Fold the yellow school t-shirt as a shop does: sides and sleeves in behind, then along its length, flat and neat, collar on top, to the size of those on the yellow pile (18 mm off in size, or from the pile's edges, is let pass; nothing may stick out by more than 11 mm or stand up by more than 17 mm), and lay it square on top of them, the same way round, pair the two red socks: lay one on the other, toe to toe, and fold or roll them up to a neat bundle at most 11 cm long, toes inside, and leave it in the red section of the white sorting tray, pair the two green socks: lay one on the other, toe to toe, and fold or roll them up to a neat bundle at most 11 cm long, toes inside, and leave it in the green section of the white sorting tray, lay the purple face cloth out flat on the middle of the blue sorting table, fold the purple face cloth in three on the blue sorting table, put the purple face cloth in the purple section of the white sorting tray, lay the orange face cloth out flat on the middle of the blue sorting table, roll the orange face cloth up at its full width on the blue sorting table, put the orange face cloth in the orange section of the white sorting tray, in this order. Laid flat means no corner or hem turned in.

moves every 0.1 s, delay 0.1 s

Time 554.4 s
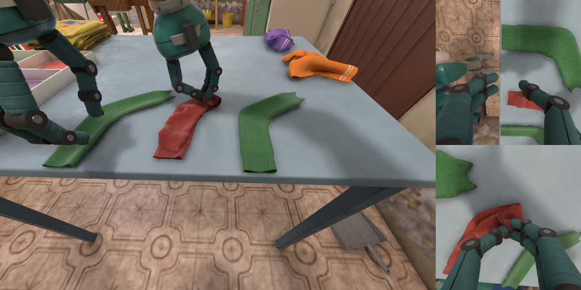C549 R491545327520597511585477548000t500493644i512510646m488508646e542462290 L456531289499600500504500600034t500526646i512475647m488475647e402424273 E500549

R500505500
R500503500500499499500
hold
hold
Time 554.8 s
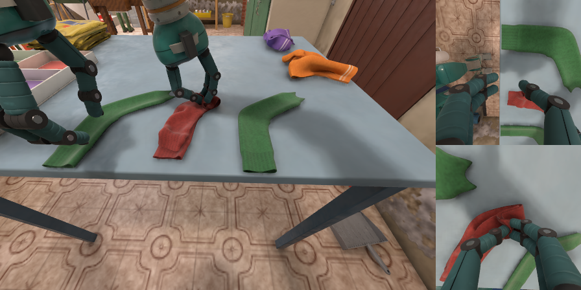C549 R491546327521597512584476549000t500493644i512510646m488508646e541463289 L456531289499600500504500600034t500526646i512475647m488475647e401424273 E500549

hold
hold
R498500500499501502500t500503499i500496499
R496500499498501505500t500498500i500499500m500501500
R495500498497500507500t500493501i500504500m500505501
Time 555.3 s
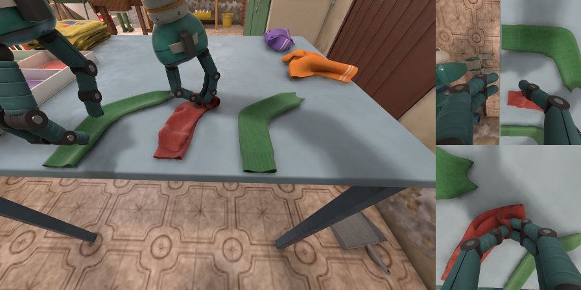C549 R490546327518598510585479548000t500493644i512510646m488508646e542463290 L456531289499600500504500600034t500526646i512475647m488475647e402424273 E500549

R496500498496500507500t500492501i500504500m500506501
R496500498496500507500t500489501i500509500m500510501
R496500498496500507500t500494501i500507501m500506501
R495499497496500507500t500494500i500507500m500507500
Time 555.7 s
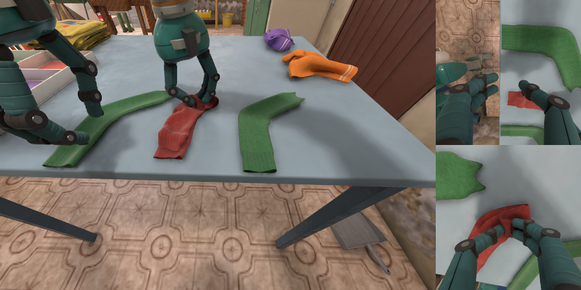C549 R488546326508600505587491549018t500482645i512517646m488517647e546464290 L456531289499600500504500600034t500526646i512475647m488475647e401424273 E500549

R496498497496500506500t500496500i500504500m500505500
R496498498497500505500i500503500m500505500
R496498498498500504500m500502500
R496497498
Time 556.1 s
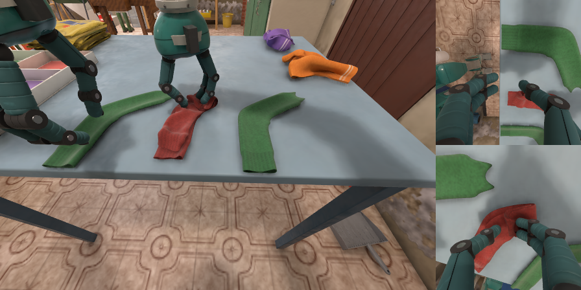C549 R486545324500600500587500549026t500478645i512521646m488522647e549465290 L456531289499600500504500600034t500526646i512475647m488475647e401424273 E500549

R496496498m500499500
R497494499
R499491500t500499500m500501500
R502490502m500501500
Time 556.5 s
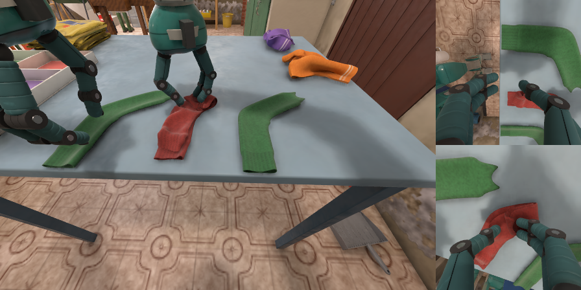C549 R485543324500600500587500549026t500478645i512521646m488521647e549463291 L456531289499600500504500600034t500526646i512475647m488475647e402424273 E500549

R504489503t500498500i500502500
R508489505m500501500
R511490507
R512494508499500501500
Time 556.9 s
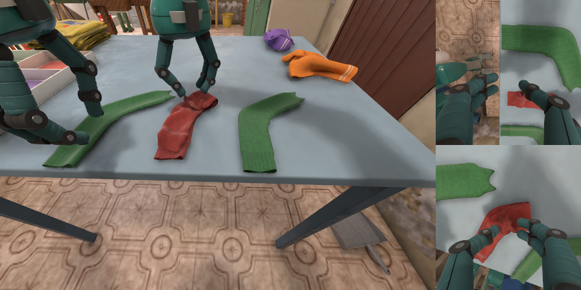C549 R488538326500600500587500549029t500476645i512523647m488523647e551461291 L456531289499600500504500600034t500526646i512475647m488475647e401424273 E500549

R512496507498500503500
hold
R503500501
hold
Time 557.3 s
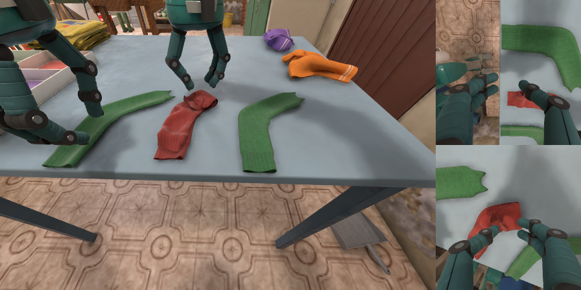C549 R491537328497600498587503549030t500476645i512523647m488523647e555461291 L456531289499600500504500600034t500526646i512475647m488475647e401424273 E500549

hold
R501501501500499500500m500499500
R503502503499498501500t500501500i500499500
R505504504498498502500
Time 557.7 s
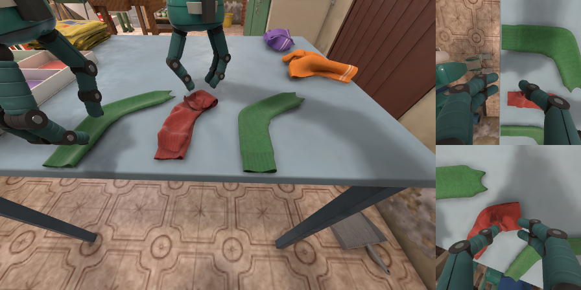C549 R492538328497600498586504551029t500476645i512523647m488522647e555461291 L456531289499600500504500600034t500526646i512475647m488475647e401424273 E500549

R506504505498497503500
R506504505498497504500
R506505505498497503500
R505505504498497503500
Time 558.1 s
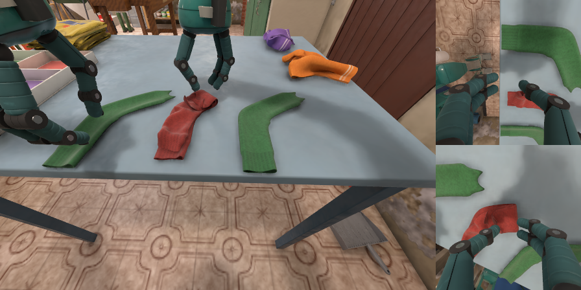C549 R494540330492600495584509554028t500477645i512522646m488522647e558464291 L456531289499600500504500600034t500526646i512475647m488475647e401424273 E500549

R503505503498496503500
R502506502498497503500
R501506500499498502500
R500506500
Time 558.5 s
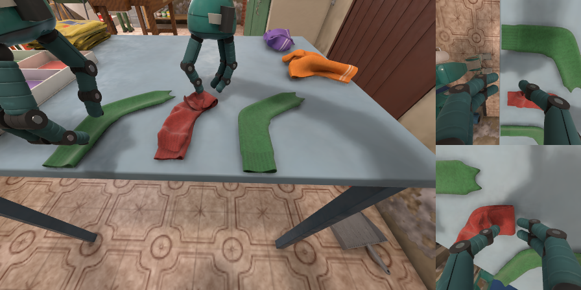C549 R495542331488599492581514557028t500477645i512522646m488522647e559466291 L456531289499600500504500600034t500526646i512475647m488475647e401424273 E500549

R500506500
R500508500
R500508500
R500507500
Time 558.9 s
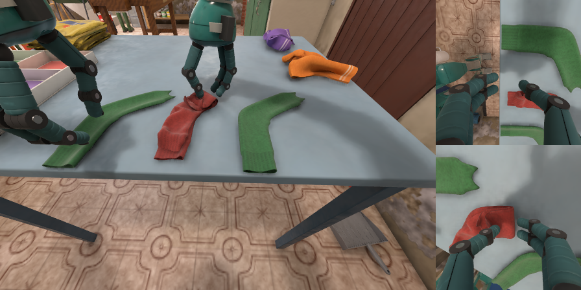C549 R495545331488599492580514558028t500477645i512522646m488522647e558468291 L456531289499600500504500600034t500526646i512475647m488475647e401424273 E500549

R500506500
R500505501
R500504501
hold
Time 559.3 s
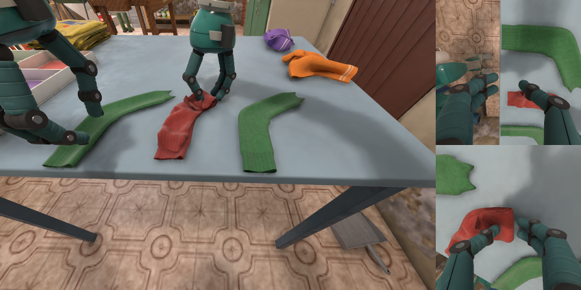C549 R495547331488599492581514558028t500477645i512522646m488522647e558470291 L456531289499600500504500600034t500526646i512475647m488475647e401424273 E500549

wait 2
R500501500
R500502500
R500502499t500499500
R500502499
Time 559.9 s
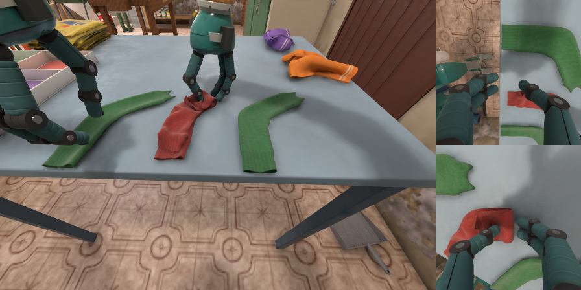C549 R495548331488599492581514558028t500477645i512522646m488522647e558470291 L456531289499600500504500600034t500526646i512475647m488475647e401424273 E500549

R500503500
hold
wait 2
Rt500500501
hold
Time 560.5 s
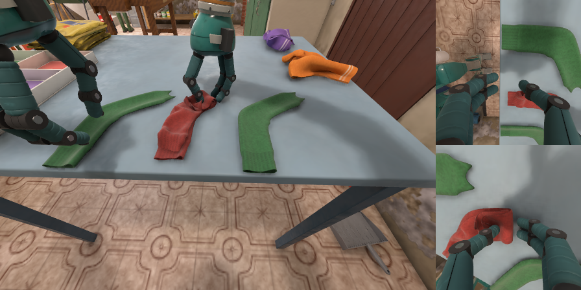C549 R495548331488599492581514558027t500477646i512522646m488522646e558470291 L456531289499600500504500600034t500526646i512475647m488475647e402424273 E500549

hold
Rm500501500
Ri500499500
Rt500503499m500499500
R499502499t500506498i500496499m500496499
Rt500507498i500496499m500494499
R499502499t500507498i500495499
R499501499
R498501498t500505499i500496499m500497499
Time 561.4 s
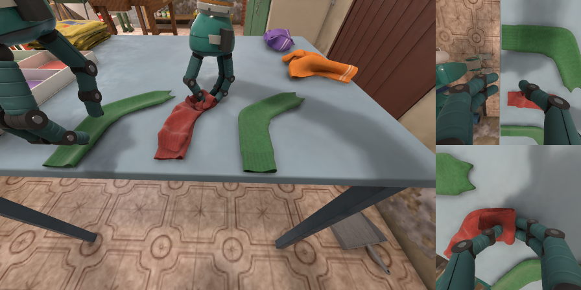C549 R494548331488599492580514558017t500483644i512518646m488517646e558470291 L456531289499600500504500600034t500526646i512475647m488475647e402424273 E500549

R498502499m500497499
R499502499m500497499
R499502499t500503500i500498500
R499502499m500498500
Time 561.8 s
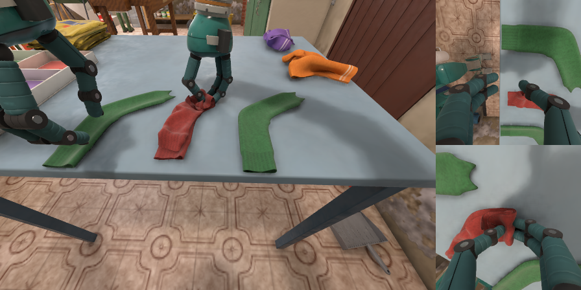C549 R494548330488599492581514558011t500487643i512515645m488514645e557470291 L456531289499600500504500600034t500526646i512475647m488475647e401424273 E500549

R499502499i500498500m500498500
R499502499t500502500i500498500m500498500
R499502499t500502500i500497500m500498500
R498502498t500502500m500498500
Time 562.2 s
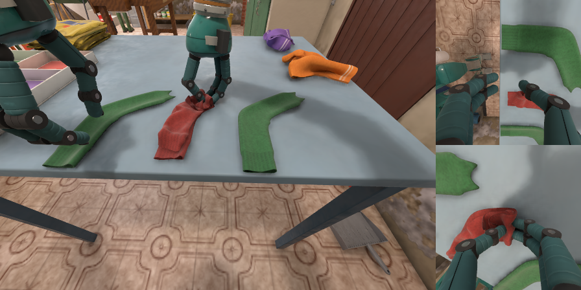C549 R493548330488599492581514557007t500489643i512514645m488513645e557470291 L456531289499600500504500600034t500526646i512475647m488475647e401424273 E500549

Rt500502500m500497500
Rt500502500i500497499
Rt500502500
Rm500497499
Ri500497499
Rt500502499
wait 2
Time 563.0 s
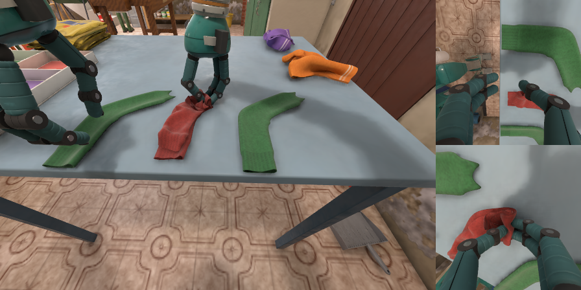C549 R493548329488599492581514558004t500491643i512512645m488511645e557470291 L456531289499600500504500600034t500526646i512475647m488475647e401424273 E500549

R500499499501498500500t500502500
R500497499502495499500
R499494498503492498500
R498491497504490497500t500503499i500497499m500497499
R498489497504490497500
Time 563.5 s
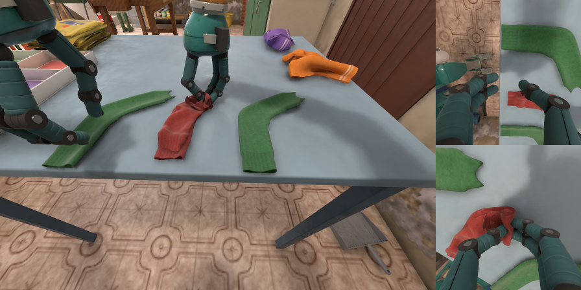C549 R492546329491599494576511565003t500491643i512512645m488511645e557468291 L456531289499600500504500600034t500526646i512475647m488475647e401424273 E500549

R497490495504491498500 L500500500
R496491495504491498500
R495492494504491498500
R495493493504491497500
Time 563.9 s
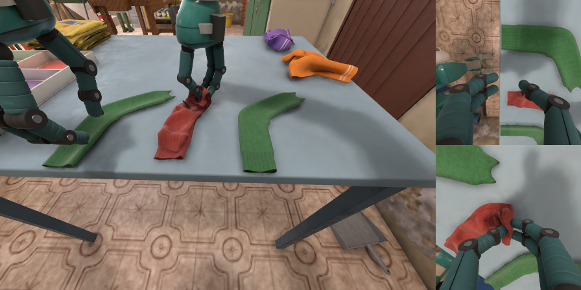C549 R491542327495600500566504575003t500491643i512511645m488511645e557464291 L456531289499600500504500600034t500526646i512475647m488475647e401424273 E500549

R496494493504492497500
R495495492504491498500
R494496492504491498500
R493496492504491498500
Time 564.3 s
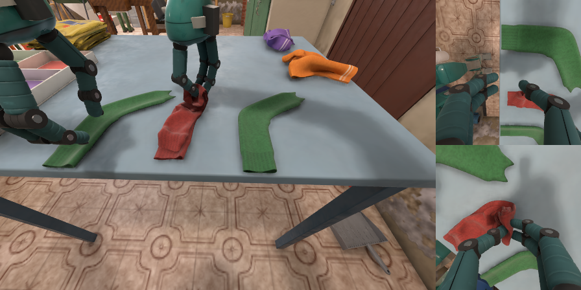C549 R489540324498600505555497583003t500491643i512511645m488511645e556461291 L456531289499600500504500600034t500526646i512475647m488475647e401424273 E500549

R492497491504491498500
R493499491504491497500
R493500491504491497500
R493501491505491498500
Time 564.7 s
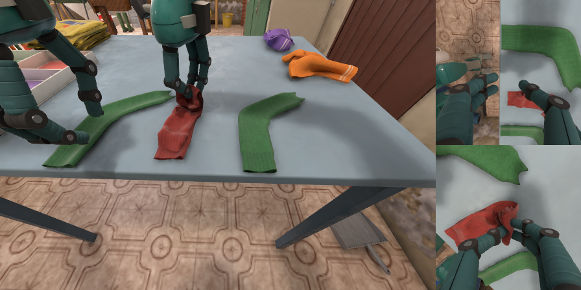C549 R486538320501599512544489589003t500491643i512511645m488511645e553458291 L456531289499600500504500600034t500526646i512475647m488475647e401424273 E500549

R493502491505490498500
R494503491504489497500
R494505491505489497500
R494507492505489497500
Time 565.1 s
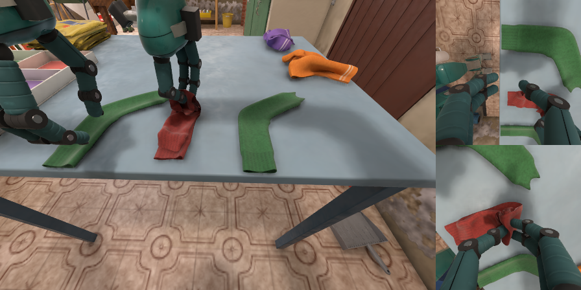C549 R483539317502598519529481594003t500491643i512511645m488511645e551457291 L456531289499600500504500600034t500526646i512475647m488475647e401424273 E500549

R496509493505489497500
R498510495505491498500
R498509496504492498500
R499507498502494498500
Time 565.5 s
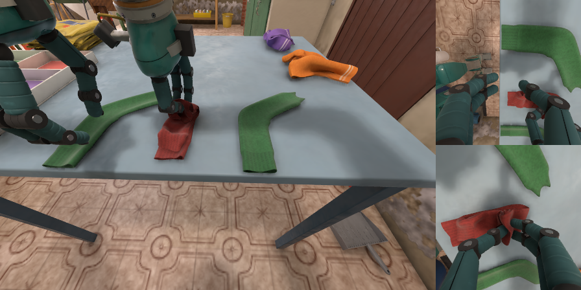C549 R482543315503597526516474595003t500491643i512511645m488510645e549458291 L456531289499600500504500600034t500526646i512475647m488475647e401424273 E500549

R499505500502495499500
hold
hold
R500500500
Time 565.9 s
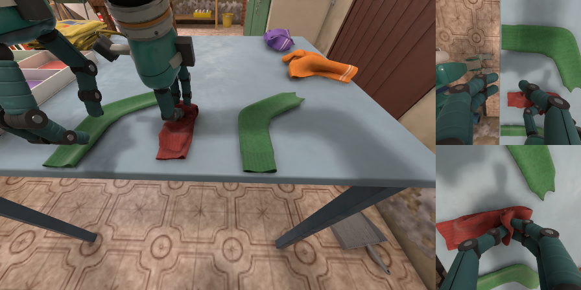C549 R481545314502596529508471595003t500491643i512511645m488510645e548458291 L456531289499600500504500600034t500526646i512475647m488475647e401424273 E500549

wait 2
R500500498497500500500
R500500496494501500500t500499500i500499500m500499500
R500501496491501501500t500494501i500504501m500504501
R500501496490500501500t500491502i500506501m500507501
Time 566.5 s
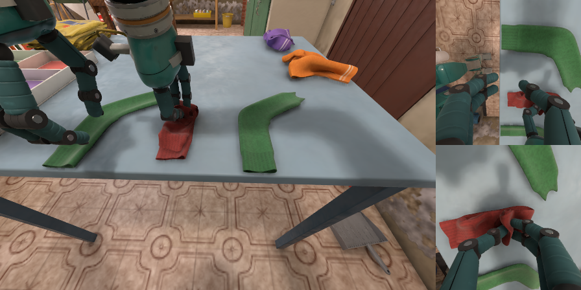C549 R481545313502597523509477597004t500490644i512511645m488511645e549459291 L456531289499600500504500600034t500526646i512475647m488475647e401424273 E500549

R500500496489500501500t500489501i500509501m500510501
R500499495489500501500t500493501i500507501m500506501
R500499495489500501500t500495501i500507501m500505501
R500499495490500501500t500497500i500506500m500503500
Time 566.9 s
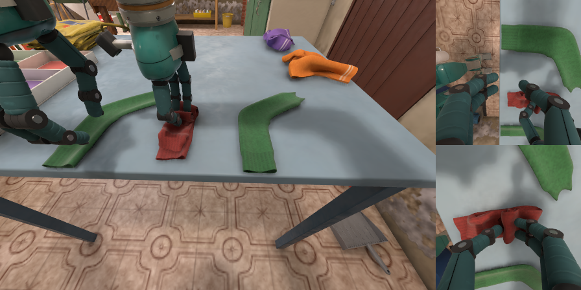C549 R481545311501600507509493599023t500479645i512520646m488519646e550462291 L456531289499600500504500600034t500526646i512475647m488475647e401424273 E500549

R500499495491500501500t500498500i500505500
R501499495493500500500
R500499495494500500500
R500499496496500500500
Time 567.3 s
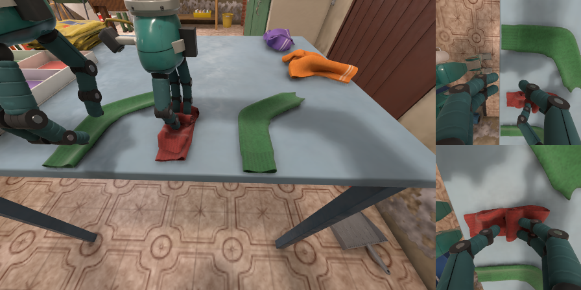C549 R481544309500600496509504600029t500477645i512525647m488522646e550463291 L456531289499600500504500600034t500526646i512475647m488475647e401424273 E500549

R500498497498500500500i500499500
R500496498i500498500
R500493500501500500500i500497500
R500490501502500500500
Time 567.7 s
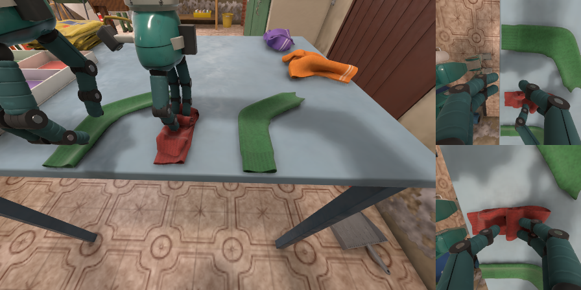C549 R481543307500600492509508599029t500477645i512525647m488522646e550463291 L456531289499600500504500600034t500526646i512475647m488475647e401424273 E500549

R499488502503500500500i500498500
R499487501504500500500
R499488501504500500500
R499488502504500500500
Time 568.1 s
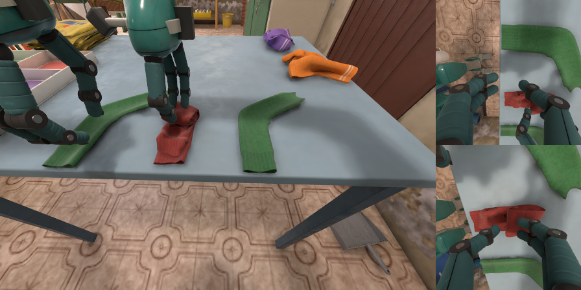C549 R481538308500600498509503600028t500477645i512522646m488522646e551459291 L456531289499600500504500600034t500526646i512475647m488475647e401424273 E500549

hold
R500498500
hold
hold
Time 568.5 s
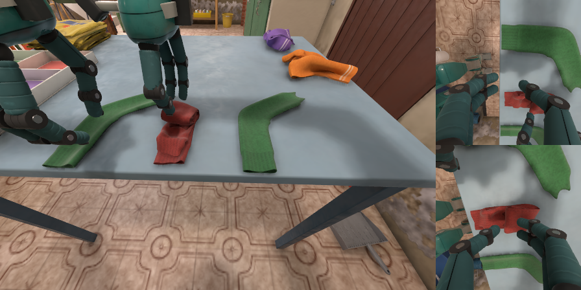C549 R481535308500600500509500600028t500477645i512522646m488522646e551457291 L456531289499600500504500600034t500526646i512475647m488475647e401424273 E500549

R506496502500503499500t500499500i500501500m500501500
R513491505500507499500
R520486507500511500500t500499500
R525484508500513500500 L501500500t500499500i500501500m500501500
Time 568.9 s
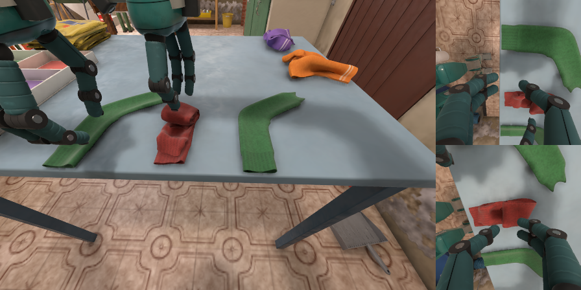C549 R486532310500600500518500598029t500476645i512523647m488523646e556455291 L456531289499600500504500600034t500526646i512475647m488475647e402424273 E500549

R529484508500515500500 L504500500t500496499i500504499m500503499
R531486508500515500500 L507501500t500499500i500501500m500501500
R532488508499515500500 L511501500501500500500
R531490508499515500500 L514501499
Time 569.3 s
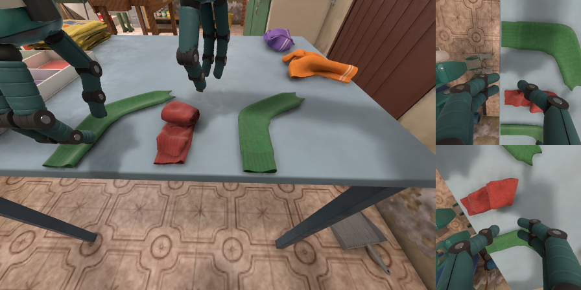C549 R499526313500600500540500592030t500476645i512523647m488523646e568450290 L459531289499600500504500600031t500524645i512477647m488476647e404425275 E500549

R531492509500515500500e525490495 L515502499501500500500
R532493509500515500500 L515502500
R532494508500515500500 L515503500502500499500
R532495507500515499500 L514505499
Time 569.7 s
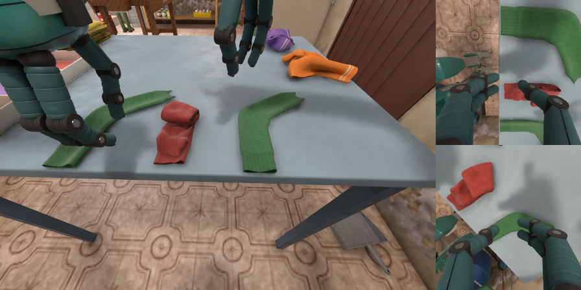C549 R511523316500600500557500582030t500476645i512523647m488523646e577447288 L465532289499600502504499600031t500525646i512477647m488476647e408425277 E500549

R533495507500515499500 L513505499
R533495506500515500500 L512505499501499500500
R535496507500515500500 L512505499502499500500
R534496508499514500500 L512505500
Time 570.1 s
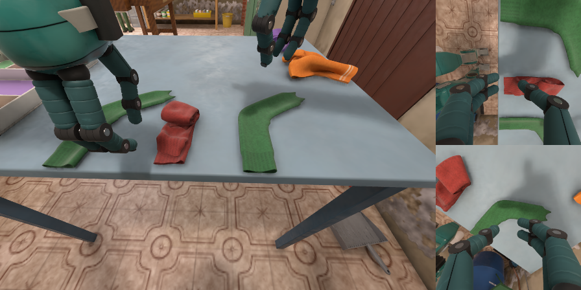C549 R527520320500600500576500565030t500476645i512523647m488523646e590445284 L471534288500600504503496600031t500525646i512477647m488476647e415427281 E500549

R531496507499513500500 L511506501
R526497505500511500500 L510507500e513503506
R520499504500508500500 L511509501
R515501503500506499500 L511510502
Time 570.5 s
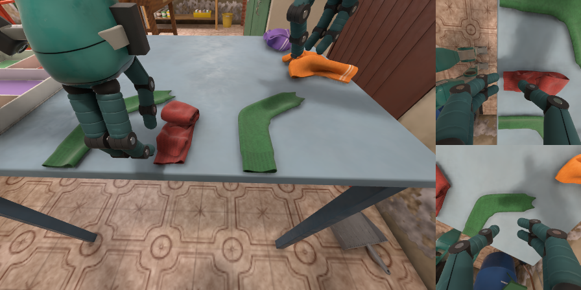C549 R538519322500600500585500552030t500476645i512523647m488523646e598445280 L476537289500600504503496600031t500525646i512477647m488476647e421428284 E500549

R508501502 L510512502
R502501501500501500500 L508513502
L505513502
L502512501
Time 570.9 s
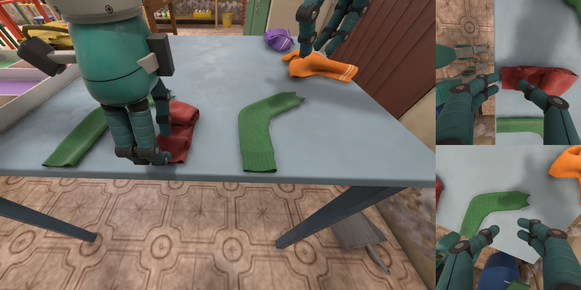C549 R540519322500600500587500549030t500476645i512523647m488523646e599445279 L479543290500600504503496600031t500525646i512477647m488476647e425433286 E500549

L500511500
L499510500
L500507500
L500505499
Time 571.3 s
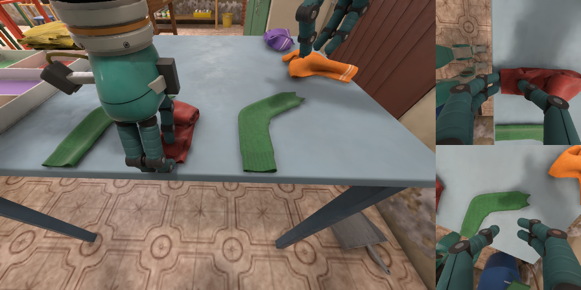C549 R540519322500600500587500549030t500476645i512523647m488523646e599445279 L479547290500600504503496600031t500525646i512477647m488476647e426436288 E500549

hold
L500501500
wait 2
Lt500499500
L500501500
L500502500
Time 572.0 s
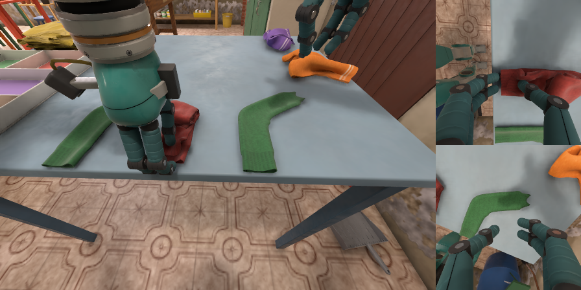C549 R540519322500600500587500549030t500476645i512523647m488523646e599445279 L479547290500600504503496600031t500525646i512477647m488476647e426437288 E500549

hold
L500502500
hold
hold
Lt500501500
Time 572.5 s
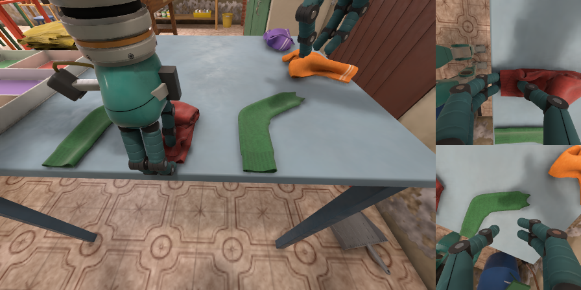C549 R540519322500600500587500549030t500476645i512523647m488523646e599445279 L479548290500600505503495600031t500524645i512477647m488476647e426437288 E500549

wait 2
Lt500498500i500502500m500502500
L500502501t500495499i500505499m500504499
L501502502500500500500t500500501i500501500m500501500
L501502502t500497499i500503499m500503499
Lt500498500i500503500m500503500
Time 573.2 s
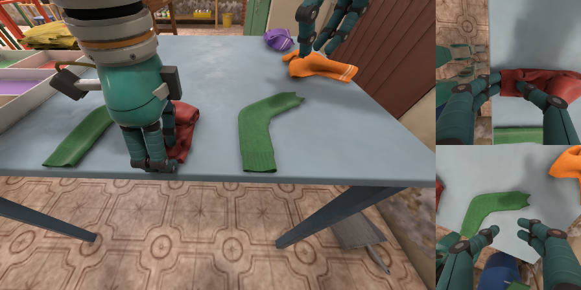C549 R540519322500600500587500549030t500476645i512523647m488523646e599445279 L479548290500600505503495600026t500522645i512479646m488478646e426437288 E500549

L500501502t500497501i500504500m500504500
L500501502i500504500m500504500
L500501502t500497501i500504500m500504500
L501502502t500496500i500504500m500504500
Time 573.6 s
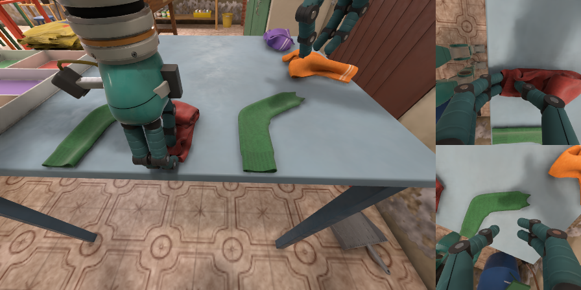C549 R540519322500600500587500549030t500476645i512523647m488523646e599445279 L479548291500600505503495600018t500518645i512484646m488483646e426437288 E500549

L501502502t500496500i500504500m500504500
L501502502t500496500i500504500m500504500
L500502502t500496500i500504500m500504500
L500502502i500505500m500504500
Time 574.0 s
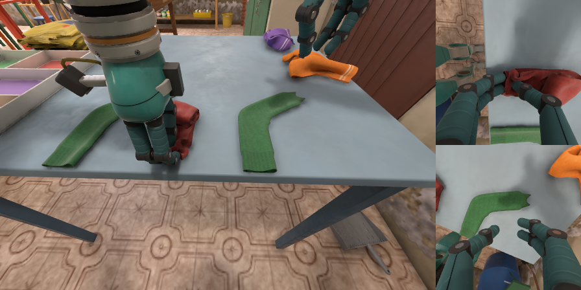C549 R540519322500600500587500549030t500476645i512523647m488523646e599445279 L480548292500600505503495600010t500514645i512488646m488487646e426437288 E500549

L500502502t500497501i500505500m500504500
Lt500497501i500505500m500504500
Lt500497501i500505500m500505500
Lt500496500i500506500m500505500
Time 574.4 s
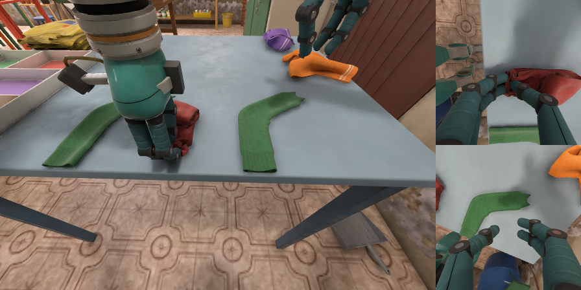C549 R540519322500600500587500549030t500476645i512523647m488523646e599445279 L480548293500600505503495600002t500510646i512492647m488491647e426437288 E500549

Lt500501500i500506500m500505500
Lt500501500i500506499m500506500
L500502499i500505499m500506500
Lt500498500i500503499m500502499
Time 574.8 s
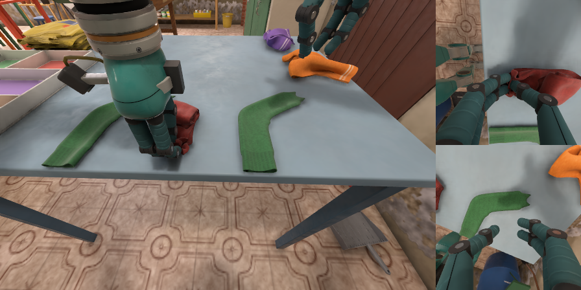C549 R540519322500600500587500549030t500476645i512523647m488523646e599445279 L480548293500600505503495600000t500511646i512497647m488496648e426437288 E500549

Lt500494498i500505497m500504497
Lt500491496i500508496m500506496
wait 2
Lt500492497
L500500500
L500499501499500500500
L499497502498500500500
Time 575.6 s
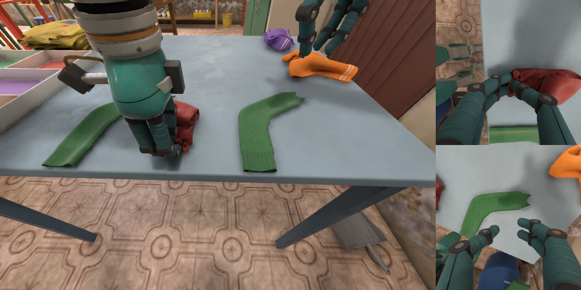C549 R540519322500600500587500549030t500476645i512523647m488523646e599445279 L480547293500600505503495600000t500510645i512498647m488496646e426437288 E500549

L498494504497501500500
L498492505497501500500
L499491505497500500500
L501491506496500500500
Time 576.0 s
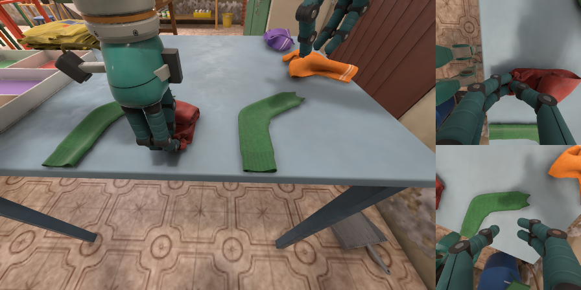C549 R540519322500600500587500549030t500476645i512523647m488523646e599445279 L479545294500600501504499600000t500510645i512498647m488496646e424436287 E500549

L501491508495500501500
L501492508495500501500
L502493508495500500500
L501493508495500500500
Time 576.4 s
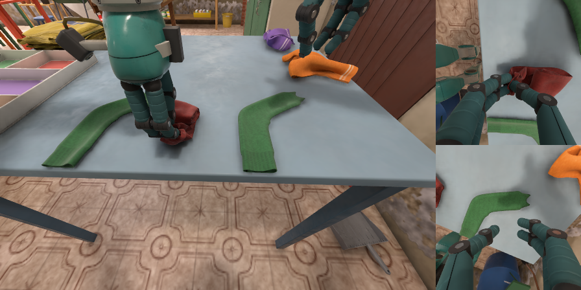C549 R540519322500600500587500549030t500476645i512523647m488523646e599445279 L480541298499600494504506600000t500510645i512498647m488496646e423437287 E500549

L501493508495500500500
L501494509496500500500
L501496510496500500500
L501497510495500500500
